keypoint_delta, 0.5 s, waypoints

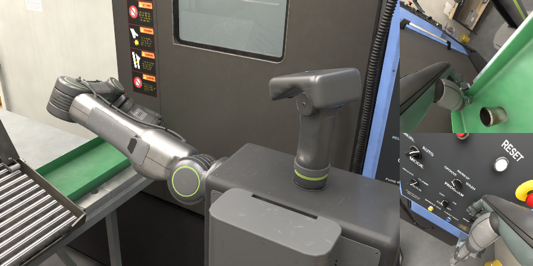R 671 464 763, 0 100 0, 55 0 84, 114, tips 18 -13 147, 25 124 148, 5 125 149, -15 125 145, -33 123 122. L -168 775 1434, 22 92 34, -84 0 55, 1, tips 18 -45 148, 26 -64 150, 5 -64 149, -14 -64 144, -33 -61 130. Camera 1754, 0 45 89, 100 0 0

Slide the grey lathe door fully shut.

R500500500500500500500500500 L500500501477501513522500485t500513500i499486500m500486500r500485500l500481500
